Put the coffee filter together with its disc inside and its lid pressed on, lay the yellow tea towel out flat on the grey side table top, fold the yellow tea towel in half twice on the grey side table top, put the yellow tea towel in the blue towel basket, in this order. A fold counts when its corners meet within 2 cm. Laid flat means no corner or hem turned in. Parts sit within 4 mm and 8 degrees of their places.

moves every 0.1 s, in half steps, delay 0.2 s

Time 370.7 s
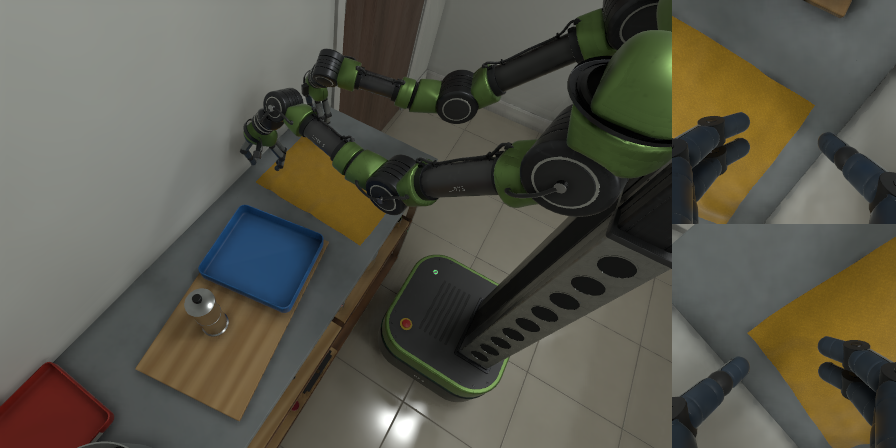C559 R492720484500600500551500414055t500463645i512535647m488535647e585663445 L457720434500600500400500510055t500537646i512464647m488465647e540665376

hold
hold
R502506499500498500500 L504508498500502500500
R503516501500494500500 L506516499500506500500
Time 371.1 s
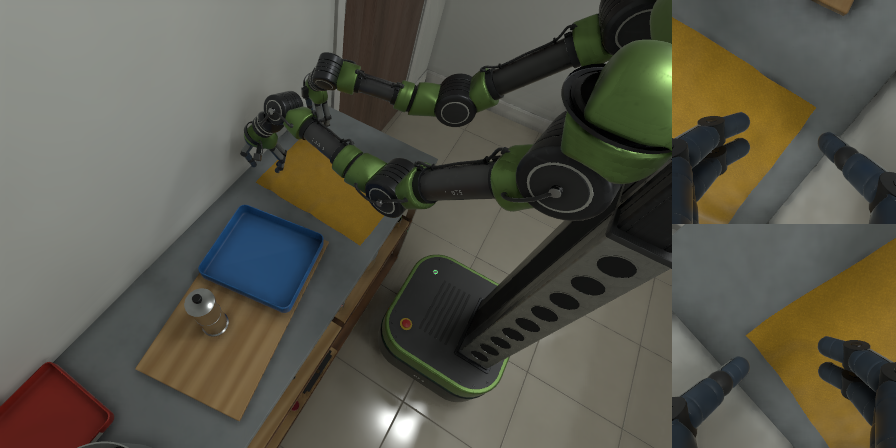C559 R492722484500600500551500414055t500463645i512535647m488535647e585666445 L457721434500600500400500510055t500537646i512464647m488465647e540668376

R503530501499486498500 L510532498499514498500
R502544499497482499500 L513544499501518497500
R502550499497480499500 L514554496501520497500
R501554502497482499500 L512558497501518497500
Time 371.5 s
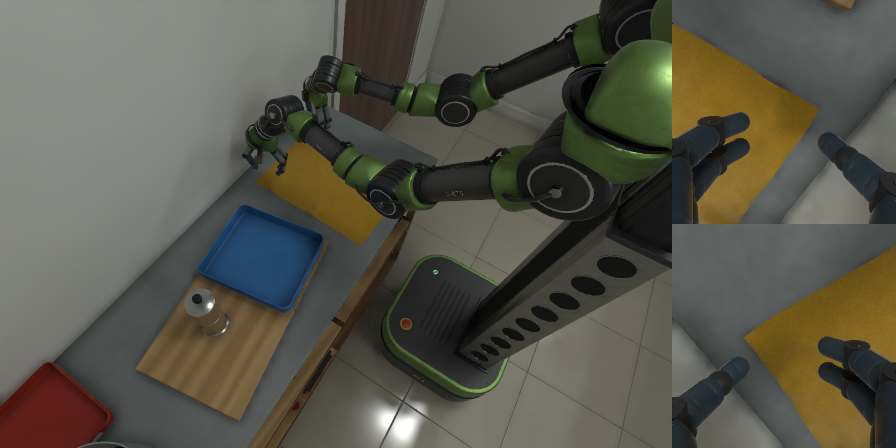C559 R492726484500600500555500416055t500463645i512535647m488535647e585666446 L458725434501600500401501515055t500537646i512464647m488465647e541668375

R501552502500486500500 L509556496500514500500
R502548499 L505548498
R503536497 L502534499
R503522497 L500520500
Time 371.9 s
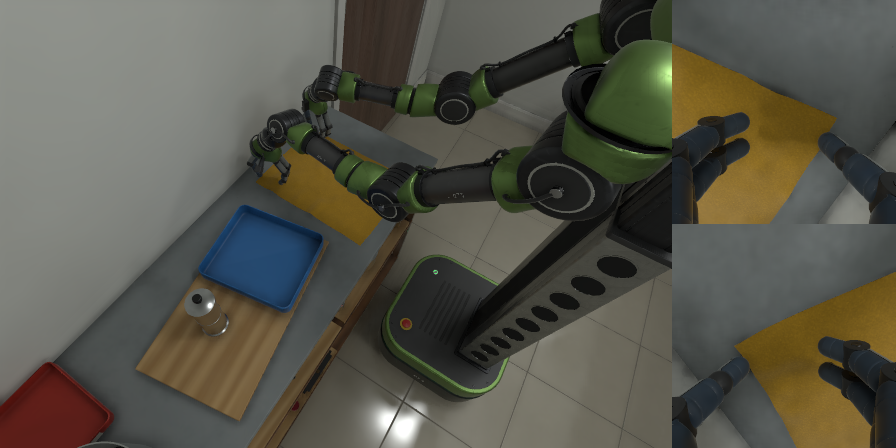C559 R492735485501600499563498422055t500463645i512535647m488535647e584665447 L459735433502600500403502525055t500537646i512464647m488465647e542670374

R504510498 L500512500
R504506498 L502508499
R504506500 L504506498
L502504499
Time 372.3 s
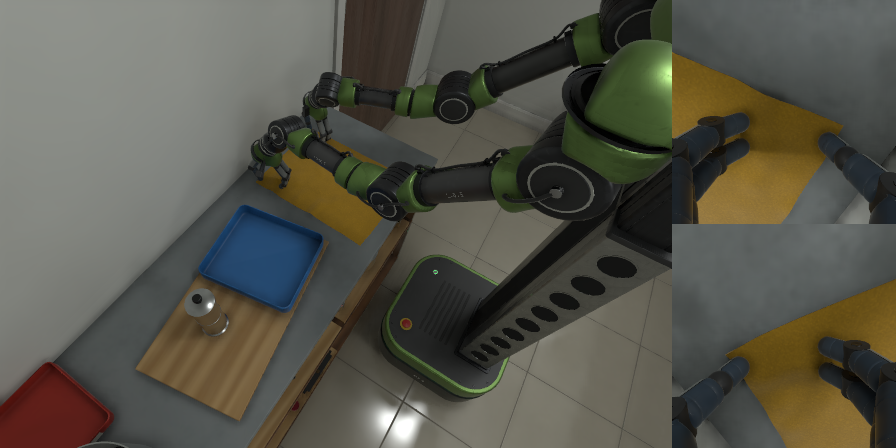C559 R492739484501600499563499423055t500463645i512535647m488535647e584665447 L459739433501600500403501525055t500537646i512464647m488465647e541669374

hold
hold
hold
R502500499 L502502499
R501502497 Lt500499500i500501500m500501500
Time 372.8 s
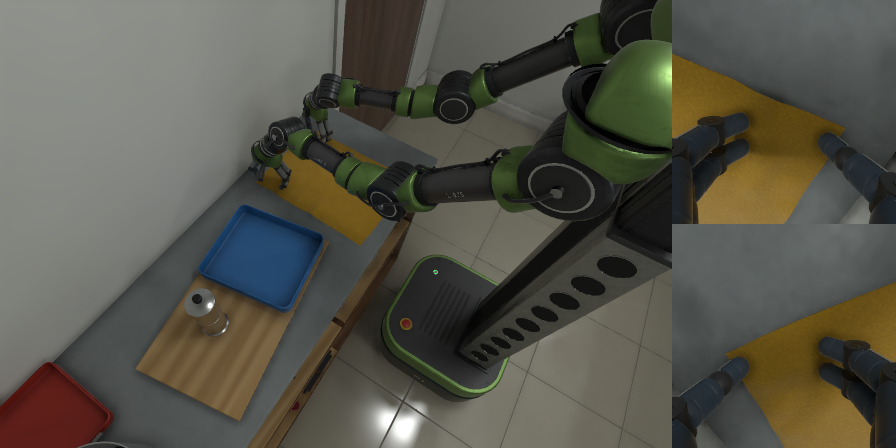C559 R492740484501600499563499423055t500463645i512535647m488535647e584665447 L459740433501600500403501525055t500536646i512464647m488465647e541669374

R503502497t500504500i500497500m500497500 L504504498t500496499i500503499m500504499
R505500496t500509499i500493499m500493499 Lt500492498i500507499m500507499
R506500495t500516497i500488498m500487498 L507504497t500486497i500511498m500511498
R506500495t500522494i500482496m500482496 L509502496t500481495i500515497m500515497
R505500496i500485497m500485497 L509502496t500484496i500513498m500513498
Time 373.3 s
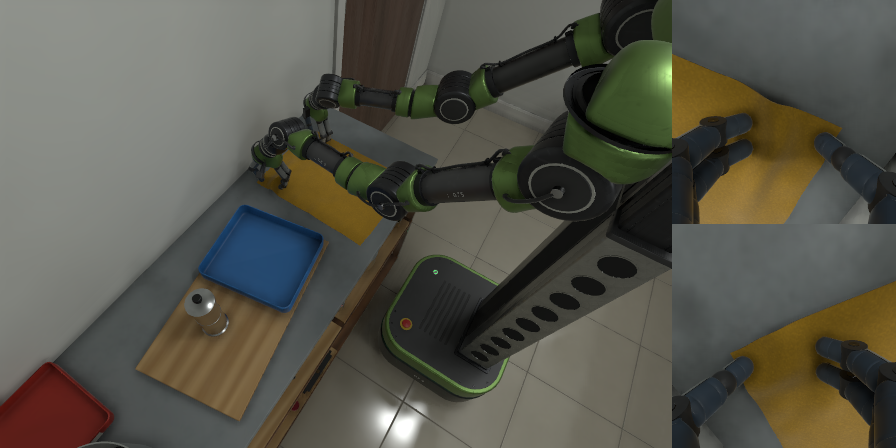C559 R492740484501600499563499423046t500469645i512532646m488532646e584665447 L459740433501600500403501525046t500531644i512468646m488469646e541669374

R505500496t500507499i500491499m500492499 L509500496t500492499
R505498496t500499502i500497501m500498501 L508498499t500499502i500504501m500504501
R506498495t500497503i500500502 L508498499t500502502i500501501m500501501
R506496493t500495503i500503502m500503502 L508498499t500504502i500498501m500498501
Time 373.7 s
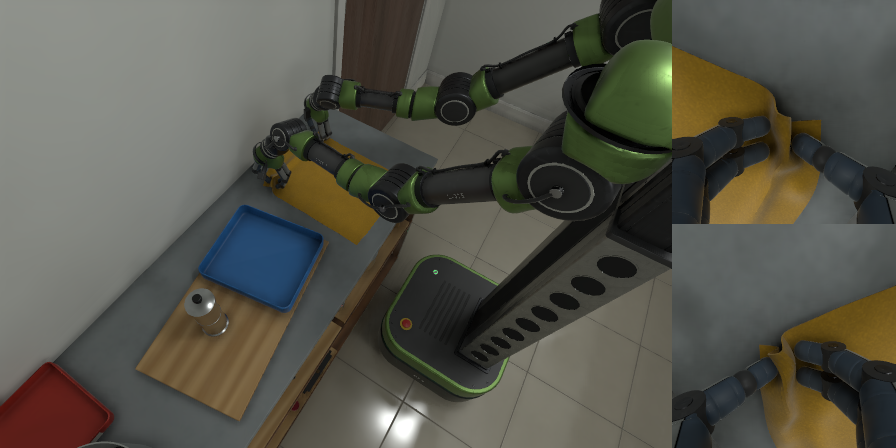C559 R493741483501600499563499423013t500486640i512516643m488516643e585666446 L460741433501600500403501525016t500515641i512482644m488482644e542670374

R506498493t500493503i500505502m500505502 L508498499t500507503i500496502m500495502
R506498493t500492503i500507502m500507502 L508498499t500508503i500494502m500494502
Rt500496501i500505501m500503501 L508498499t500506503i500497502m500497502
R506500495t500497501i500503501 L507500497t500504502
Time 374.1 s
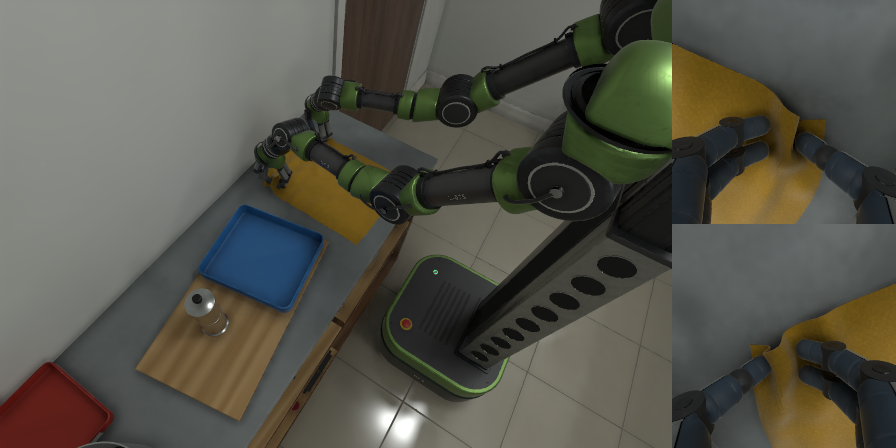C559 R493740482501600499563499423022t500480644i512519645m488519646e586667446 L461740433501600500403501525022t500519644i512480645m488480646e543671373

R506500495 L507500497t500500501i500502500m500502500
R508500494t500505499i500497499m500497499 L507502497t500495499i500504499m500504499
R508500494t500512497i500491498m500492498 L509502496t500489496i500508497m500509497
R508500494t500519492i500485495m500486495 L509502496t500484494i500512496m500513496
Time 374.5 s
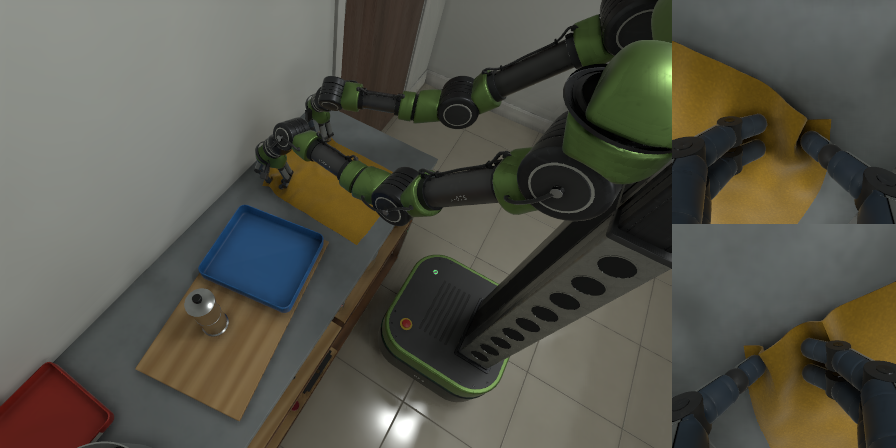C559 R494740482501600499563499423028t500476645i512522646m488522646e587668445 L462740433501600500403501525027t500522646i512478647m488479647e544672373

R506498495t500520491i500484494m500484494 L508500499t500501500i500500501m500500501
Rt500512495i500489497m500489497 L506498499t500499501i500502501m500501501
Rt500501501i500497500m500497500 Lt500497500i500503500m500503500
Rt500497503i500500502m500501502 Lt500496499i500503499m500503499
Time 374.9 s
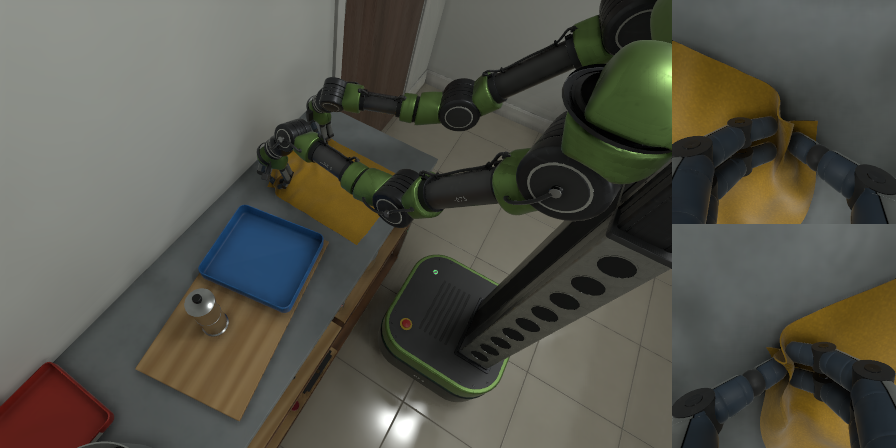C559 R495740481501600499563499423000t500495639i512509642m488509642e588669445 L463740432501600500403501525010t500513642i512485645m488486645e545672372

Rt500496503i500501502m500502502 Lt500499501i500501500
Rt500496503i500502502m500503502 Lt500502502m500499501
Rt500496502i500502501 Lt500503502i500498501m500498501
Rt500497502i500502501 Li500499501
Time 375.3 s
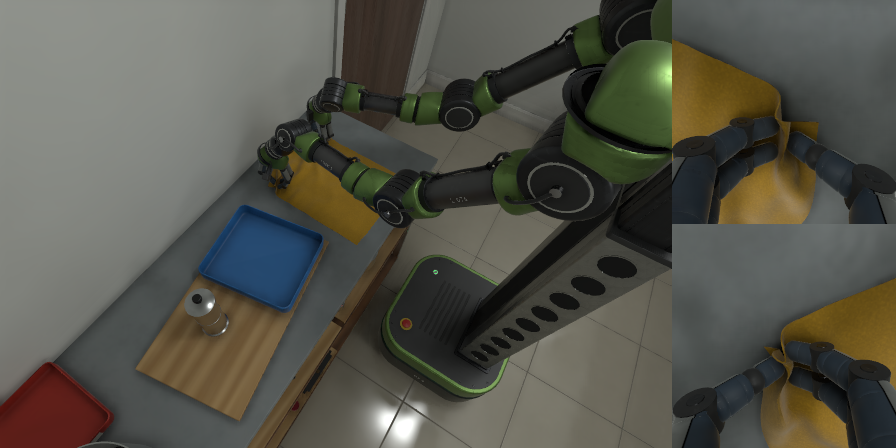C559 R495740481501600499563499423001t500491642i512509644m488510644e588669444 L464740432501600500403501525005t500510643i512488645m488489645e545673372

Rm500501501
Rt500498501i500502501m500502501 Lt500502501i500499501m500499501
Rt500498501 Lt500502501
hold
Lt500502501
Lt500501501
Rt500503499i500498499m500498499 Lt500498499i500502499m500503499
R503502501t500505498i500496499m500496499 Lt500494498i500505498m500506498
Rt500512495i500491497m500490497 L502502499t500487494i500511496m500511496
R503502501t500518491i500486494m500485494 Lt500481490i500516493m500516493
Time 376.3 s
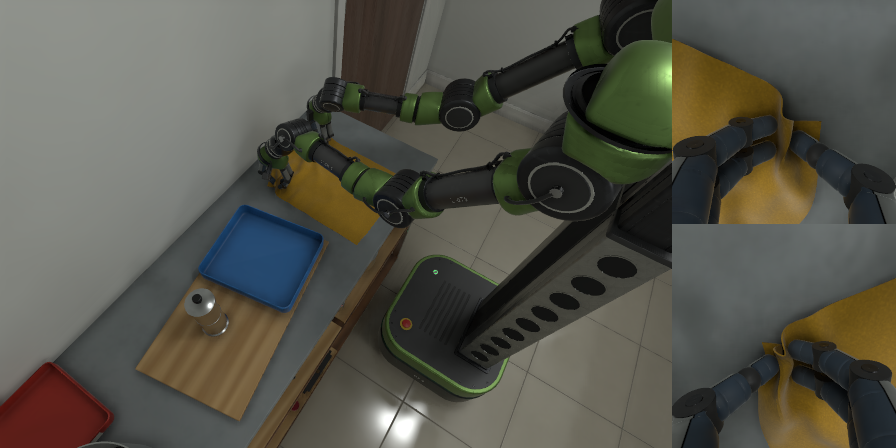C559 R495740481501600499563499423006t500488644i512511645m488512646e588669444 L463740432501600500403501525007t500511644i512487646m488488646e545673372

Rt500516492i500486494m500486494 L502500499
Rt500513493i500488495m500488495 Lt500484492i500513495m500514494
Rt500514493 Lt500483491i500513494m500515493
Rt500517490i500485493m500485493 Lt500481489i500515493m500517492
Rt500518490 Li500516493
hold
Ri500485493m500484493
hold
Rm500484492
hold
